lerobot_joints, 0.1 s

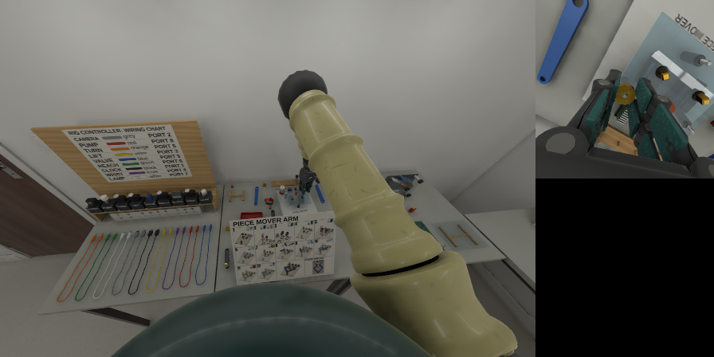R joints 109 -12 -21 86 48 -34 122, 807 -285 71, 0 0 -100, -34 94 0, 22. Torso joints 783. Base. Head -5 45. Camera 132 -7 854, 70 -6 -71, -9 -100 0
{"j1.pos": 109.3, "j2.pos": -11.7, "j3.pos": -21.4, "j4.pos": 86.3, "j5.pos": 47.6, "j6.pos": -33.7, "j7.pos": 121.6, "grip.pos": 19, "t1.pos": 783.2, "forward.pos": 0.0, "left.pos": 0.0, "turn_left.pos": 0.0, "pan.pos": -5.1, "tilt.pos": 45.0}

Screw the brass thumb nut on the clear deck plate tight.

{"j1.pos": 108.7, "j2.pos": -13.4, "j3.pos": -23.5, "j4.pos": 86.5, "j5.pos": 51.4, "j6.pos": -35.1, "j7.pos": 132.3, "grip.pos": 0, "t1.pos": 783.4, "forward.pos": 0.0, "left.pos": 0.0, "turn_left.pos": 0.0, "pan.pos": -5.1, "tilt.pos": 45.0}
